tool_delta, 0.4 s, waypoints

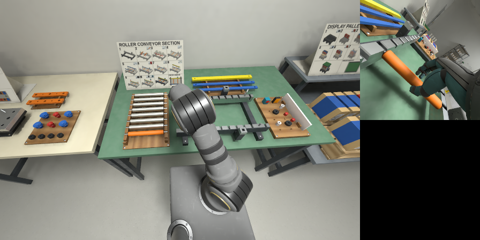R 123 591 460, 21 98 1, 98 -21 7, 30, tips 12 18 104, 20 61 105, 5 61 105. Base. Camera 1466, 0 82 57, 100 0 0

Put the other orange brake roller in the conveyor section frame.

R491478460498504483501t500500500i500500500m500500500
